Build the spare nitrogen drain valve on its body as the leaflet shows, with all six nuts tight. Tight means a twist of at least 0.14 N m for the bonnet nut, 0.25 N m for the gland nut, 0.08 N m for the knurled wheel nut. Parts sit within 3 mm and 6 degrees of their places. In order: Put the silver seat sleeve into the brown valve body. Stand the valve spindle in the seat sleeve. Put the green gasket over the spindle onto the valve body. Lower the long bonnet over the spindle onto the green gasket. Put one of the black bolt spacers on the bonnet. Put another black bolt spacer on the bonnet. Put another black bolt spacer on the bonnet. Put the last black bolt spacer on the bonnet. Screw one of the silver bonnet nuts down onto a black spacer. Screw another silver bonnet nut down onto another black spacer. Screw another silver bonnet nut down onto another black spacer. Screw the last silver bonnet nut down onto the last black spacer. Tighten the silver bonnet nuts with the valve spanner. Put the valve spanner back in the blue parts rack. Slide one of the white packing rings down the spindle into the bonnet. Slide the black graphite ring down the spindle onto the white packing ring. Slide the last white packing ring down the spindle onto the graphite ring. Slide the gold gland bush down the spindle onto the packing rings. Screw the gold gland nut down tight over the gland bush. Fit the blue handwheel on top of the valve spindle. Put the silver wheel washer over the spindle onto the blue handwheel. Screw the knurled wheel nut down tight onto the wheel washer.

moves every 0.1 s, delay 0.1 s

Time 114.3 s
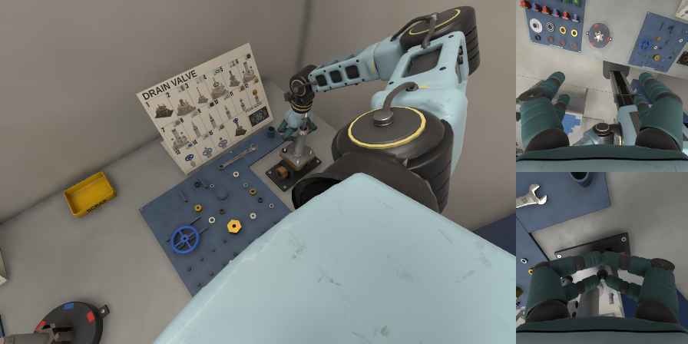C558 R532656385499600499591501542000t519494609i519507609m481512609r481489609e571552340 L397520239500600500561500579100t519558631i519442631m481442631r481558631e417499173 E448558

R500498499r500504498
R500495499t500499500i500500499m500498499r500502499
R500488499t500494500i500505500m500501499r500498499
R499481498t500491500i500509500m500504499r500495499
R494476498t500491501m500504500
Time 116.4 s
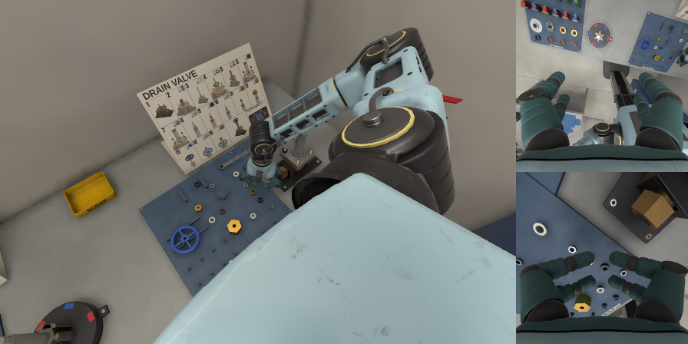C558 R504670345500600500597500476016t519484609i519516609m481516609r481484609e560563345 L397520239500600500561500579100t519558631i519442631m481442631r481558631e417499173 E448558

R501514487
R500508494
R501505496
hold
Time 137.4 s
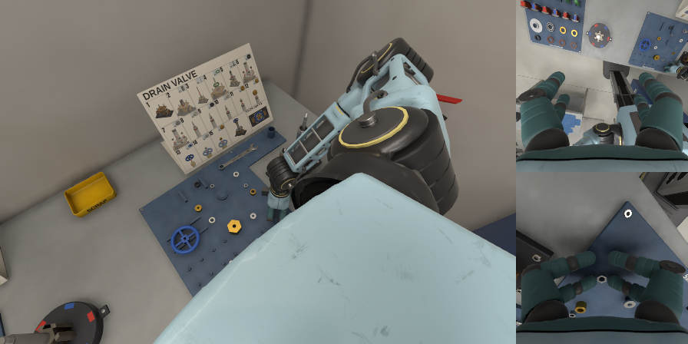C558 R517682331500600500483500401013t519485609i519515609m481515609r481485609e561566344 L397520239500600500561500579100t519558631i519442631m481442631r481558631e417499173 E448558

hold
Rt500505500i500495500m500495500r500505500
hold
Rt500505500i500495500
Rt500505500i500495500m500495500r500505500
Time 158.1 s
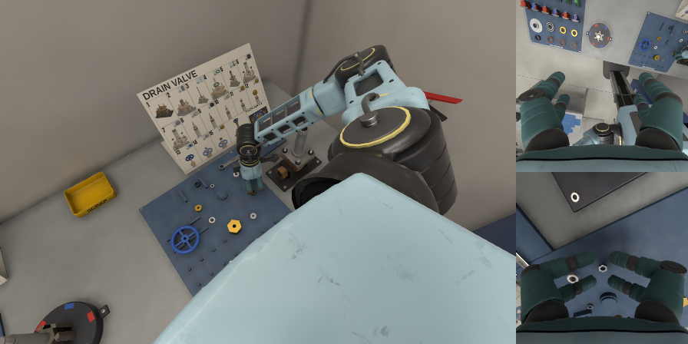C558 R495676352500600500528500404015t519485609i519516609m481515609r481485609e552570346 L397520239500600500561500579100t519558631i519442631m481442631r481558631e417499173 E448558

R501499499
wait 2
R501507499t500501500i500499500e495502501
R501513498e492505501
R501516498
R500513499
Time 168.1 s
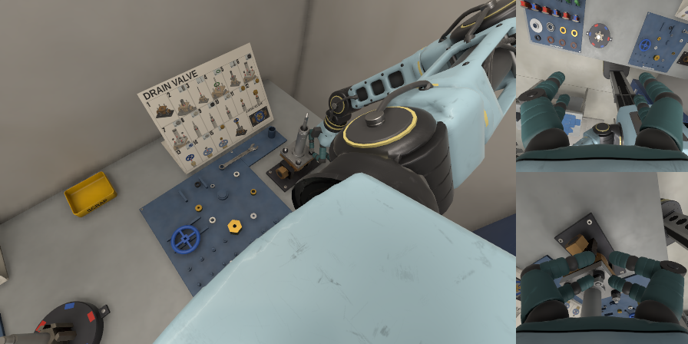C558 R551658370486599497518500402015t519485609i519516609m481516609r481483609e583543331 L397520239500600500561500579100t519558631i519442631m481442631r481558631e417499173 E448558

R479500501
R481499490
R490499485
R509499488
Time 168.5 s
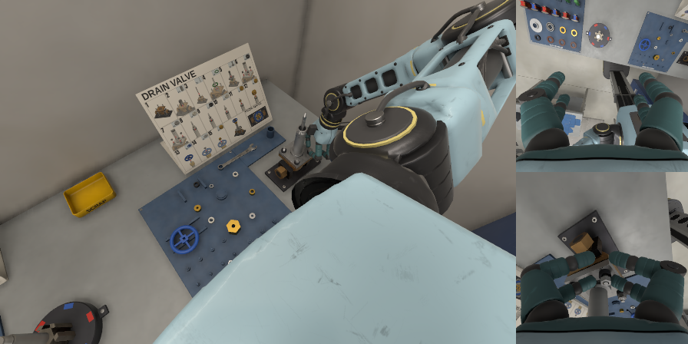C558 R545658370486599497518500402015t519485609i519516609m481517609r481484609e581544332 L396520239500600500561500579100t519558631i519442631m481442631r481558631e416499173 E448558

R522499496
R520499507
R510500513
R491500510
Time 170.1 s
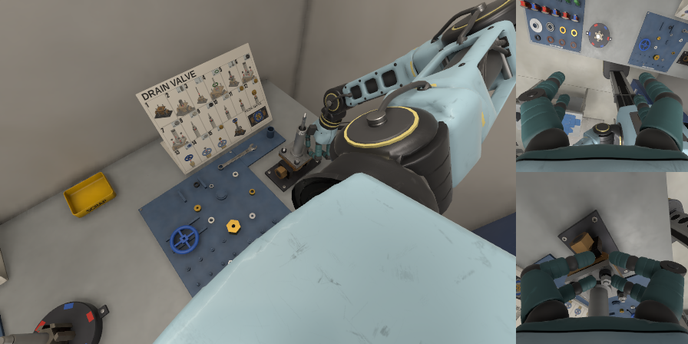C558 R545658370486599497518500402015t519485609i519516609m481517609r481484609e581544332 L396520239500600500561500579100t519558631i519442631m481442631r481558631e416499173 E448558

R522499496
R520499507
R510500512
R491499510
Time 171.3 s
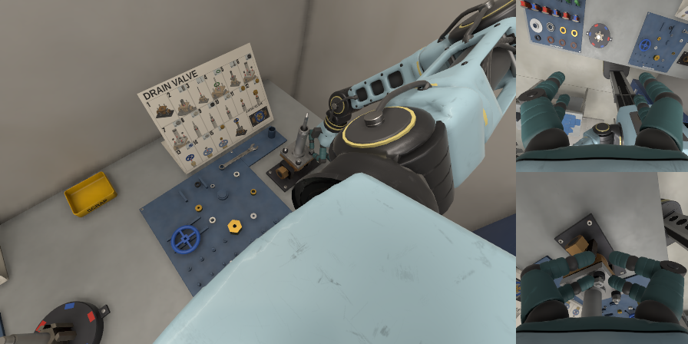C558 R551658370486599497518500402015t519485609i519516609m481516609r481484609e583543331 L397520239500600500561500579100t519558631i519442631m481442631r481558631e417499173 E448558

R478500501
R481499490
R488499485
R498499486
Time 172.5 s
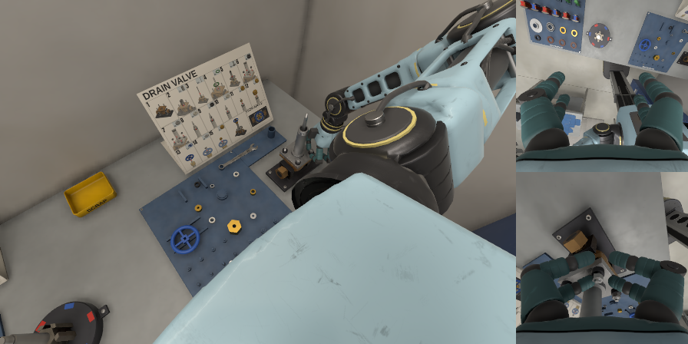C558 R550658369487599497518500402015t519485609i519516609m481516609r481482610e584543330 L397520239500600500561500579100t519558631i519442631m481442631r481558631e417499173 E448558

R491500509
R479500501
R481500491
R490499485
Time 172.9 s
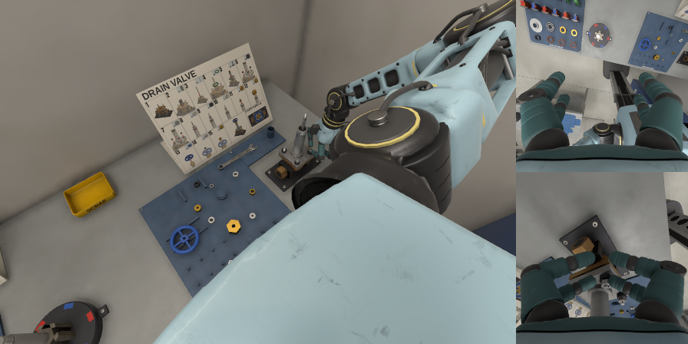C558 R547658372486599497518499402015t519485609i519516609m481518610r481484609e581545333 L396520239500600500561500579100t519558631i519442631m481442631r481558631e416499173 E448558

R508499488
R521499496
R520499507
R510500513
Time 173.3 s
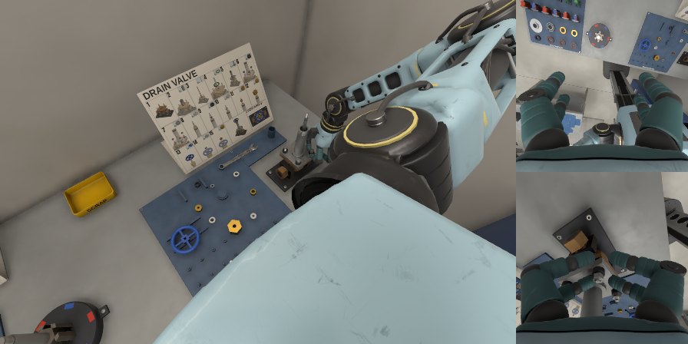C558 R550658369487599497518500402015t519485609i519516609m481516609r481482610e584543331 L397520239500600500561500579100t519558631i519442631m481442631r481558631e417499173 E448558

R491500509
R479500501
R481499491
R490499485
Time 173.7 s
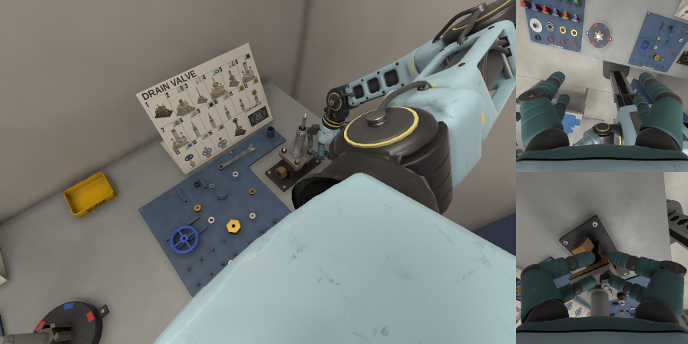C558 R546659372486599497518500402015t519485609i519516609m481518610r481484609e580545333 L396520239500600500561500579100t519558631i519442631m481442631r481558631e416499173 E448558

R509499488
R521499496
R520499507
R510500513
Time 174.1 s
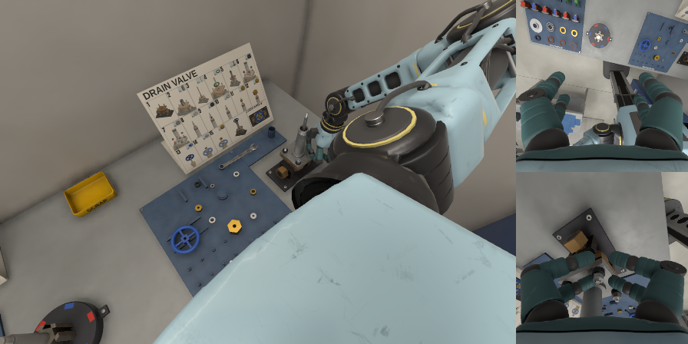C558 R550658369487599497518500402015t519485609i519516609m481516609r481482610e583543331 L397520239500600500561500579100t519558631i519442631m481442631r481558631e417499173 E448558

R491499510
R478499501
R481499490
R490499485
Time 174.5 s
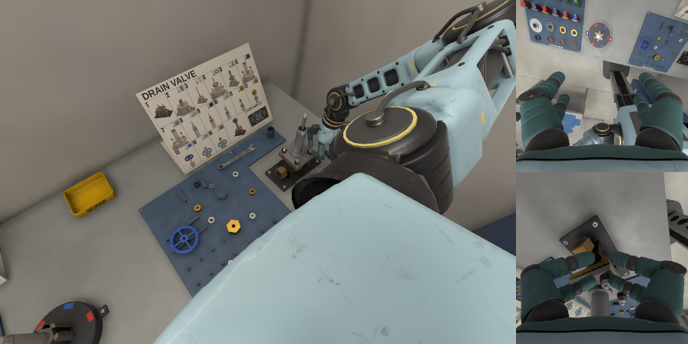C558 R546659371486599497518499402015t519485609i519516609m481518610r481484609e580544333 L396520239500600500561500579100t519558631i519442631m481442631r481558631e416499173 E448558

R509500488
R522500496
R520499507
R510500513
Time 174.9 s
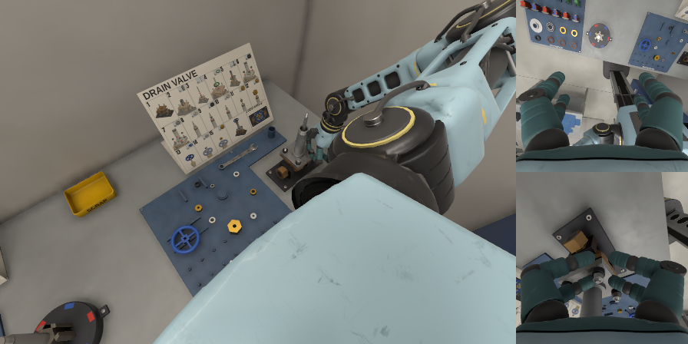C558 R550659369487599497518500402015t519485609i519516609m481516609r481482610e583543331 L397520239500600500561500579100t519558631i519442631m481442631r481558631e417499173 E448558

R491500510
R479500501
R481499490
R489499485e504498496
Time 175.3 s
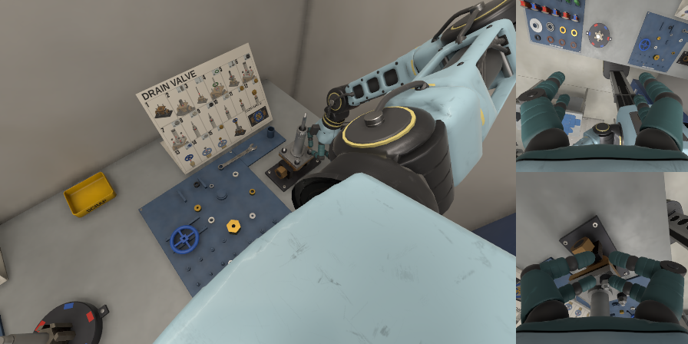C558 R547659372486599497518499402015t519485609i519516609m481518610r481484609e580544333 L396520239500600500561500579100t519558631i519442631m481442631r481558631e416499173 E448558

R508499488e507497493
R521499496e507498493
R520499507
R510500513
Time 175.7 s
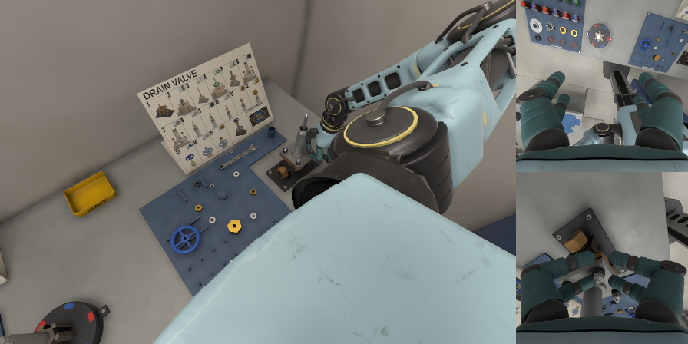C558 R550659369487599497518500402015t519485609i519516609m481516609r481482610e584544331 L397520239500600500561500579100t519558631i519442631m481442631r481558631e417499173 E448558

R491500510
R479500501
R481499490
R489499485
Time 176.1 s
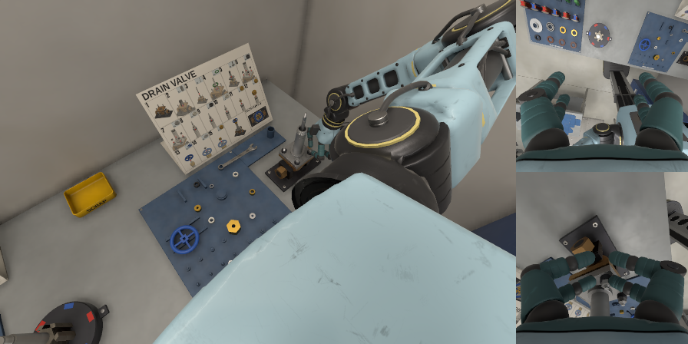C558 R547659371486599497518499402015t519485609i519516609m481518609r481484609e580545333 L396520239500600500561500579100t519558631i519442631m481442631r481558631e415499173 E448558

R508499489
R522500496
R520499507
R510500512
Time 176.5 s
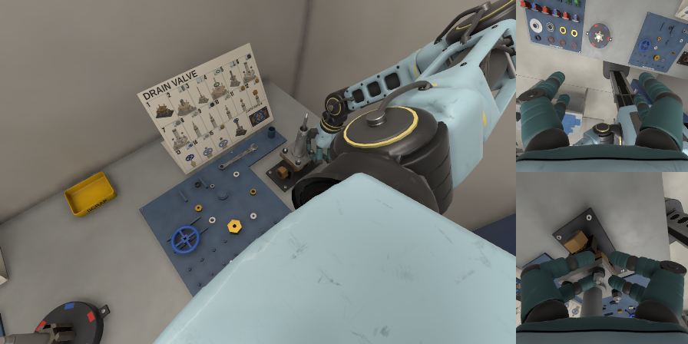C558 R550659369487599497518500402015t519485609i519516609m481516609r481482610e583544331 L397520239500600500561500579100t519558631i519442631m481442631r481558631e417499173 E448558

R491500509
R479500501
R481499491
R490499486
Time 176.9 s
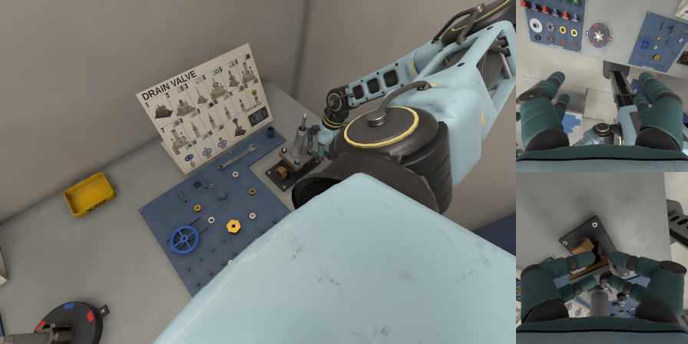C558 R546659371486599497518499402015t519485609i519516609m481518610r481484609e580545333 L396520239500600500561500579100t519558631i519442631m481442631r481558631e416499173 E448558

R509499489
R521499496
R520499507
R510501512
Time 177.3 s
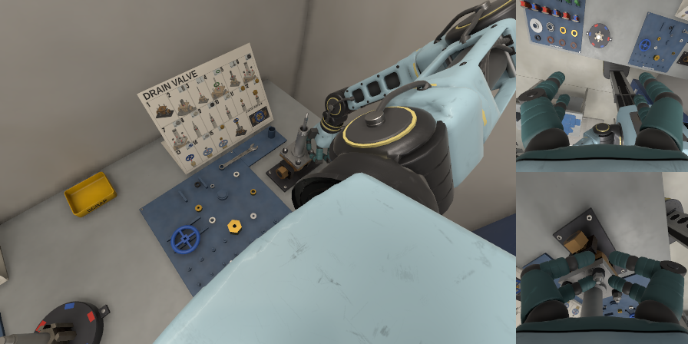C558 R550659369486599498518500402015t519485609i519516609m481516609r481483609e583543331 L397520239500600500561500579100t519558631i519442631m481442631r481558631e417499173 E448558

R490500510
R478499501
R481499490
R491499485
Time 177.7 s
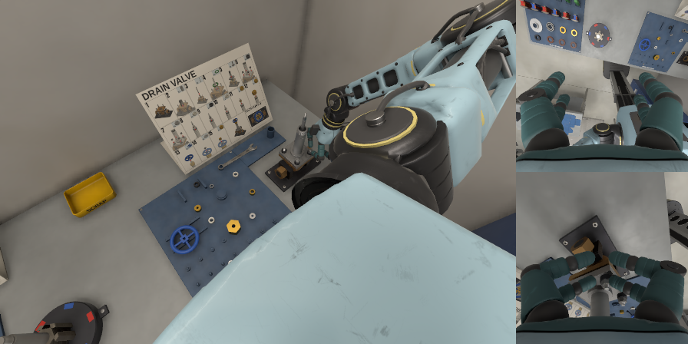C558 R546659371486599497518499402015t519485609i519516609m481518609r481484609e580545333 L396520239500600500561500579100t519558631i519442631m481442631r481558631e416499173 E448558

R509500489
R521499496e507498493
R520499507
R512500512
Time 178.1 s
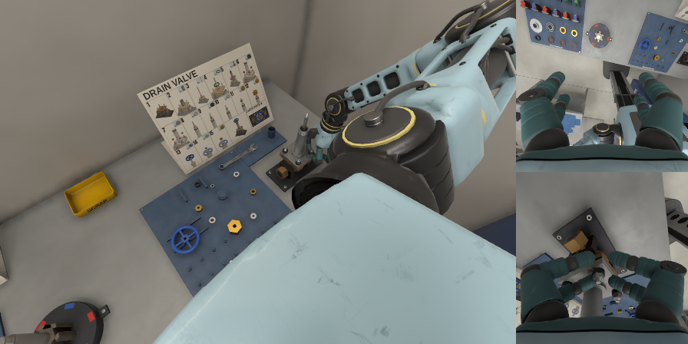C558 R550658369487599497518500402015t519485609i519516609m481516609r481483609e584544331 L397520239500600500561500579100t519558631i519442631m481442631r481558631e417499173 E448558

R503500511
hold
hold
R499499499
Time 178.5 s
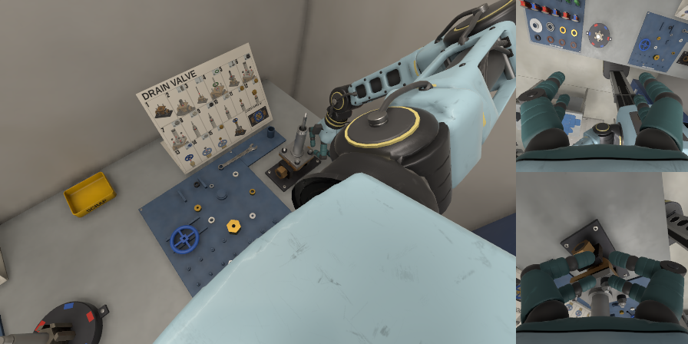C558 R551659373486599497518499402015t519485609i519516609m481516609r481484609e581545332 L396520239500600500561500579100t519558631i519442631m481442631r481558631e416499173 E448558

hold
R500497499
R500490499
R500482498
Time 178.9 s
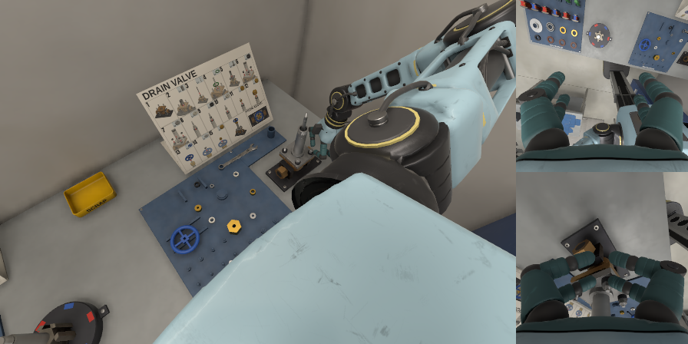C558 R551658373486599497518500402015t519485609i519516609m481516609r481484609e582544332 L397520239500600500561500579100t519558631i519442631m481442631r481558631e416499173 E448558

R500476494
R501474487
R500474474
R498476462e515478475
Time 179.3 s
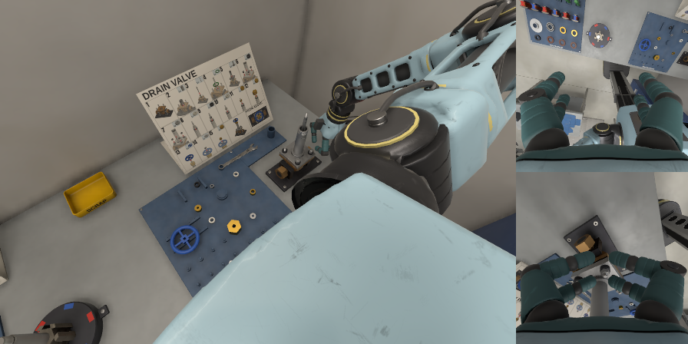C558 R551650370487599498518500402015t519485609i519516609m481516609r481484609e586538326 L397520239500600500561500579100t519558631i519442631m481442631r481558631e416499173 E448558

R494481451e513478475
R487488446500499499500e508481481
R478498442e502486492
R469507440499498498500e496498504
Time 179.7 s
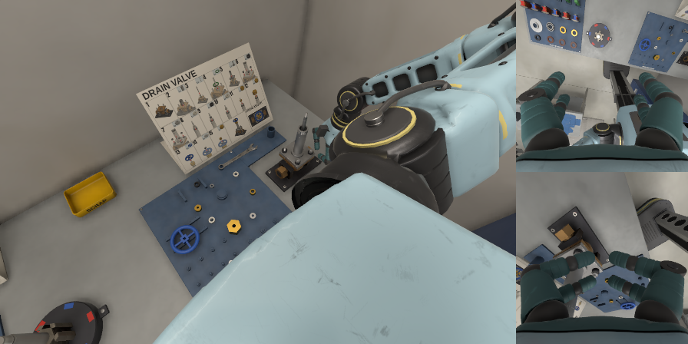C558 R548644354488599498518501402015t519485609i519516609m481516609r481484609e589531319 L397520239500600500561500579100t519558631i519442631m481442631r481558631e416499173 E448558

R461513441499497497500e494509514
R456516443500497496500
R452517445500497496500
R451518447501497497500
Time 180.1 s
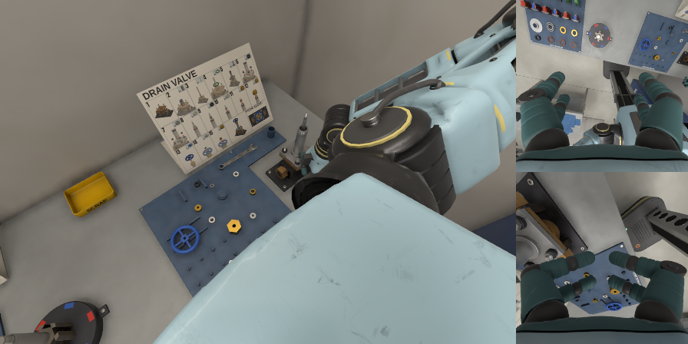C558 R535649333492600498522500402015t519485609i519516609m481516609r481484609e586537326 L396520239500600500561500579100t519558631i519442631m481442631r481558631e416499173 E448558

R449518449501497497500
R448517450501497496500
R447517451501497496500
R447518452501498497500
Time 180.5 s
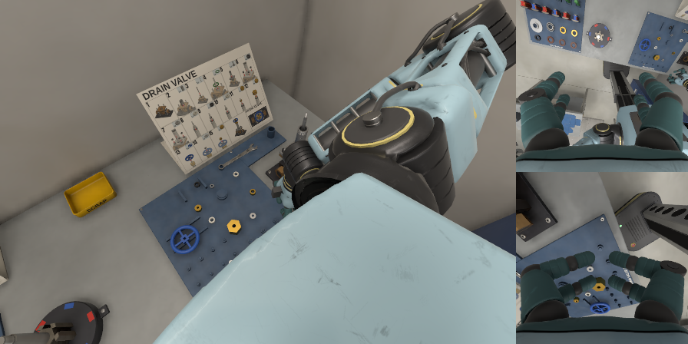C558 R516656316497600499525500403015t519485609i519516609m481516609r481484609e570556341 L396520239500600500561500579100t519558631i519442631m481442631r481558631e416499173 E448558

R448520453501498498500
R450521454e426553508
R455522458500499499500
R461523464
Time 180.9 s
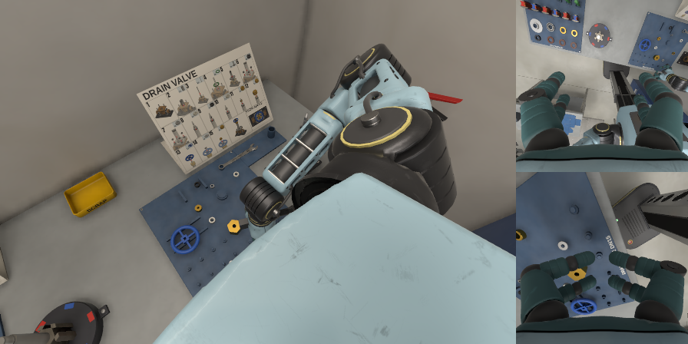C558 R499663299500600500527500404015t519485609i519516609m481516609r481484609e545575345 L397520239500600500561500579100t519558631i519442631m481442631r481558631e417499173 E448558

R470523472
R478523479
R487520487
R493515493
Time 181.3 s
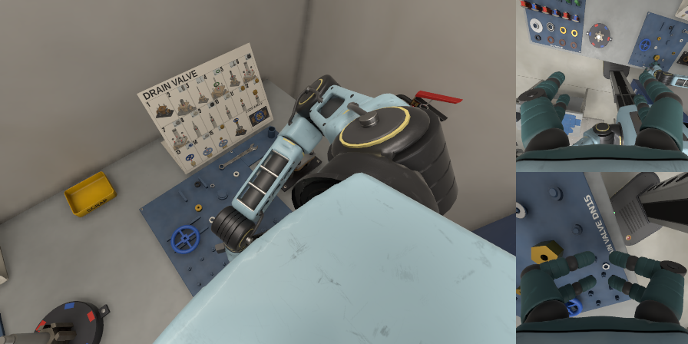C558 R488672290501600500528500404015t519485609i519516609m481516609r481484609e533585341 L397520239500600500561500579100t519558631i519442631m481442631r481558631e417499173 E448558

R498510497
hold
R500502500
hold
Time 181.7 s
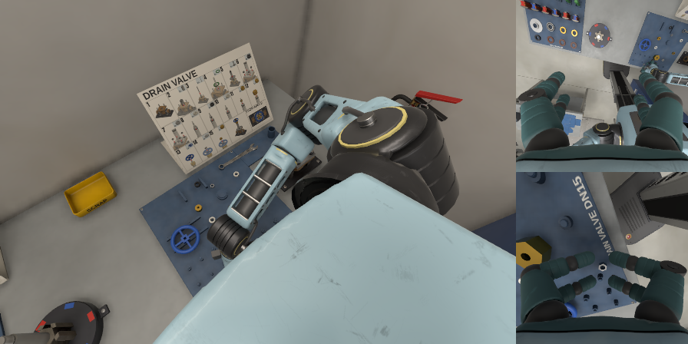C558 R486675289501600500528500404015t519485609i519516609m481516609r481484609e532587340 L397520239500600500561500579100t519558631i519442631m481442631r481558631e417499173 E448558

hold
R501500499
hold
R501501499t500501500i500499500m500499500
R501507499r500501500
R502513499
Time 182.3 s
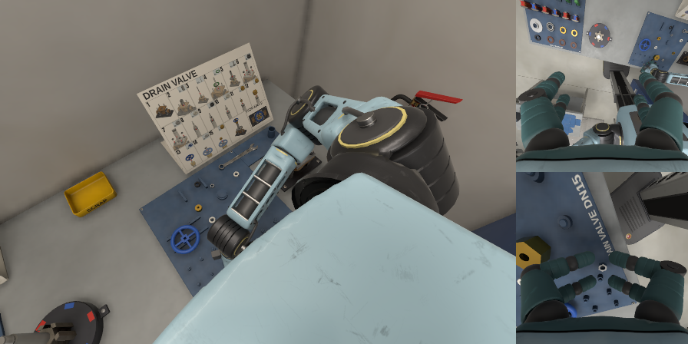C558 R486676289501600500528500404014t519485609i519515609m481515609r481485609e531587340 L397520239500600500561500579100t519558631i519442631m481442631r481558631e417499173 E448558

R502515499
R501513499e495503497
R501508499
hold
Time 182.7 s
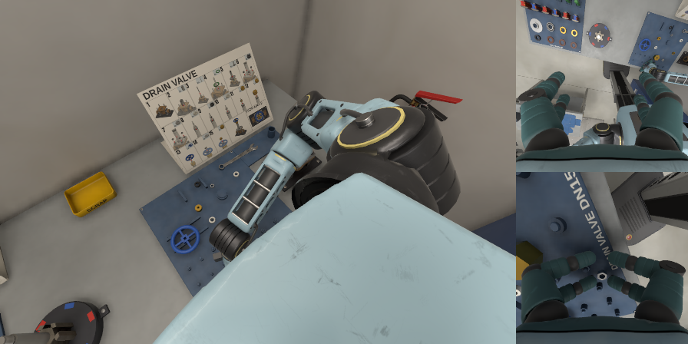C558 R487681289501600500528500404013t519486609i519515609m481515609r481485609e530589339 L397520239500600500561500579100t519558631i519442631m481442631r481558631e417499173 E448558

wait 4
R501500500
R501500501
hold
hold
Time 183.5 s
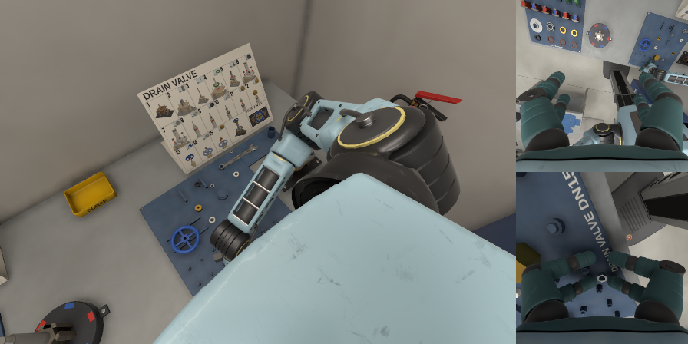C558 R487682289501600500528500404013t519486609i519515609m481515609r481485609e530589339 L397520239500600500561500579100t519558631i519442631m481442631r481558631e417499173 E448558

hold
Rt500505500i500495500m500495500r500505500
hold
Rt500505500i500495500m500495500
Rt500505500i500495500
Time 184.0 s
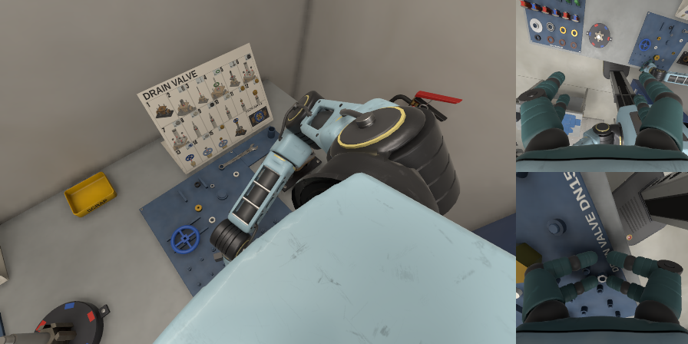C558 R487682289501600500528500404005t519490609i519511609m481511609r481489609e530589339 L397520239500600500561500579100t519558631i519442631m481442631r481558631e417499173 E448558

Rt500505500i500495500m500501500r500499500
Rt500505500i500495500m500501500
Rt500500499i500499499m500498499r500502499
Rt500500498i500499498m500496498r500503498
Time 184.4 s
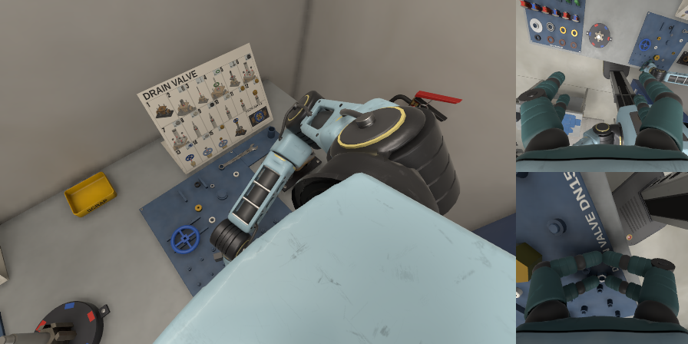C558 R487682289500600500528500404000t519494610i519507610m481511609r481488609e530589339 L397520239500600500561500579100t519558631i519442631m481442631r481558631e417499173 E448558

hold
Rt500502499i500498498m500496499r500504499
Ri500498499
hold
R501500500
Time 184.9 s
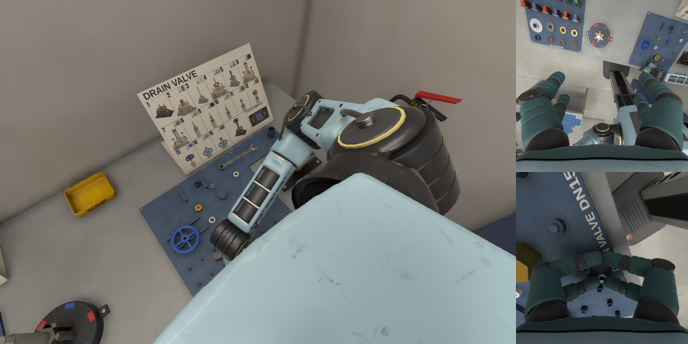C558 R487681289500600500528500404000t519494609i519507609m481510609r481490609e530589339 L397520239500600500561500579100t519558631i519442631m481442631r481558631e417499173 E448558

R501493500
R501483502
R501473508m500497498
R502467518
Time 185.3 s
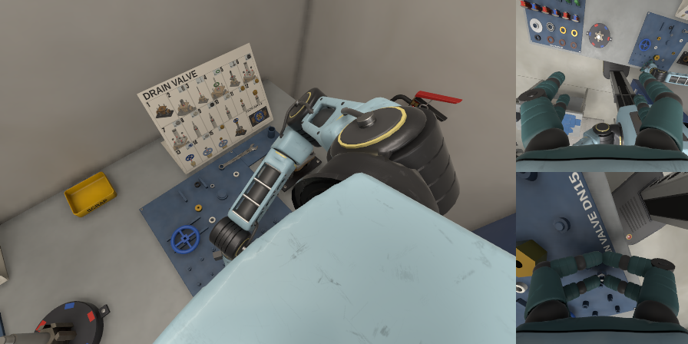C558 R487676290500600500528500404000t519494609i519507609m481510609r481490609e532586341 L397520239500600500561500579100t519558631i519442631m481442631r481558631e417499173 E448558

R503464532500497500500
R504463545500494500500
R505463556500491500500
R507465562500488500500
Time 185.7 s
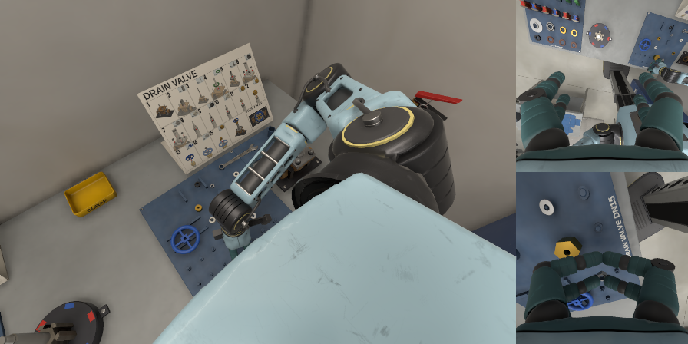C558 R488664304500600500533500406000t519494609i519507609m481509609r481490609e541574347 L397520239500600500561500579100t519558631i519442631m481442631r481558631e417499173 E448558

R508467565500485500500
R510469566500483499500
R511470566501482499500
R513471566501481500500
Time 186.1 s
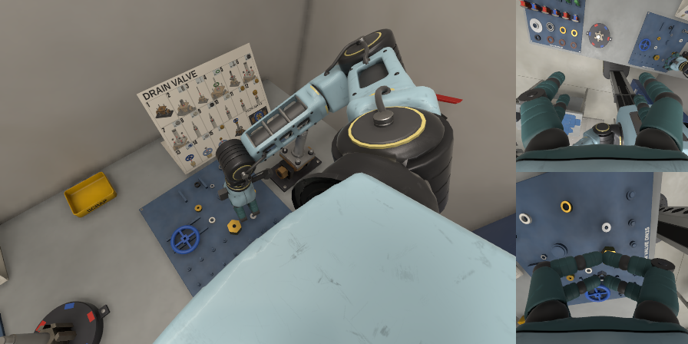C558 R490652327500600499551499414000t519494609i519507609m481509609r481490609e555561347 L397520239500600500561500579100t519558631i519442631m481442631r481558631e417499173 E448558

R514472566501480500500
R517472566500480500500
R520473565500480499500
R522473565501480500500
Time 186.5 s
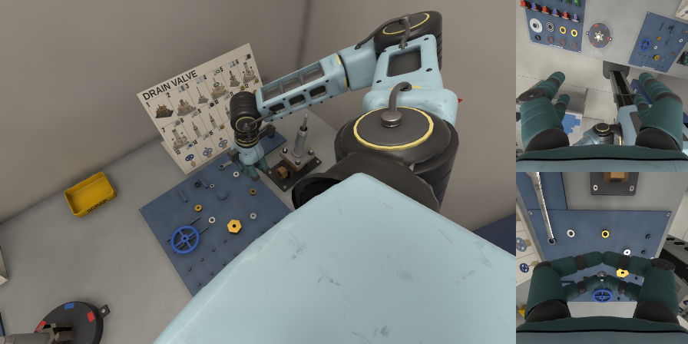C558 R496642351500600499570499429000t519494609i519507609m481509609r481490609e565554344 L397520239500600500561500579100t519558631i519442631m481442631r481558631e417499173 E448558

R526475564501480500500
R529477562501480500500
R533482557501482500500
R535486552501484499500
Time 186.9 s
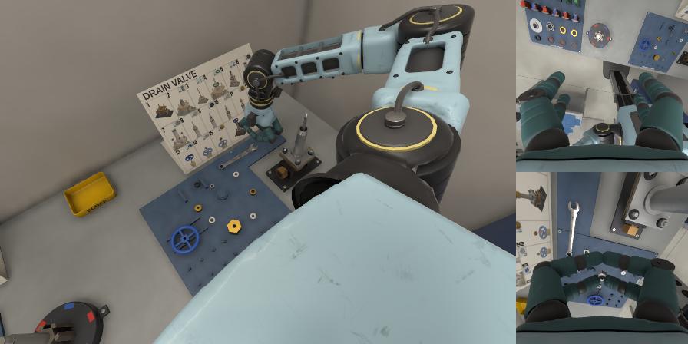C558 R506634374500600499585499448000t519494609i519507609m481509609r481490609e569551342 L397520239500600500561500579100t519558631i519442631m481442631r481558631e417499173 E448558

R538493542501487499500
R539499532501489500500
R542508520501490500500
R543515511501491500500
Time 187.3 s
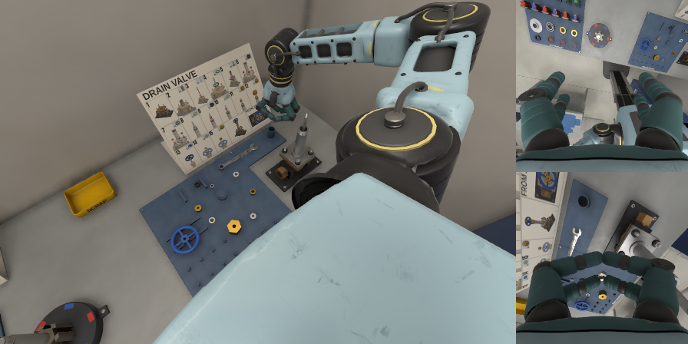C558 R519634387500600499592500461000t519494609i519507609m481509609r481490609e572549340 L397520239500600500561500579100t519558631i519442631m481442631r481558631e417499172 E448558

R543522502501494499500e512499490
R538525495e512500491
R531525492e509501493 Le501501503
R522522492
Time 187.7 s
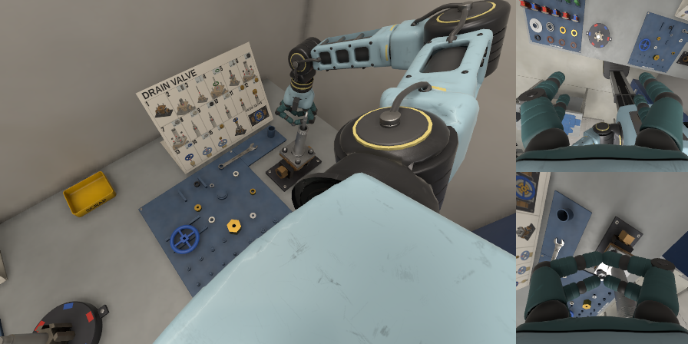C558 R533641387501600500594499466000t519494609i519507609m481509609r481490609e576548337 L397519239500600500561500579100t519558631i519442631m481442631r481558631e417498173 E448558

R513518494
R506515496t500501499
R501510497
R500506498
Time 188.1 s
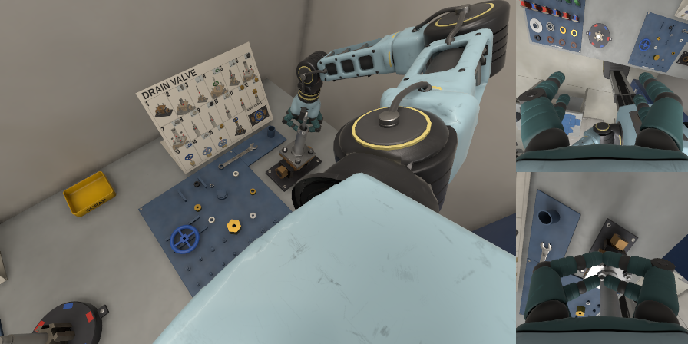C558 R536647386501600500594499466000t519494609i519507609m481509609r481490609e576549337 L397519239500600500561500579100t519558631i519442631m481442631r481558631e417498173 E448558

hold
hold
Rt500500499
hold
hold
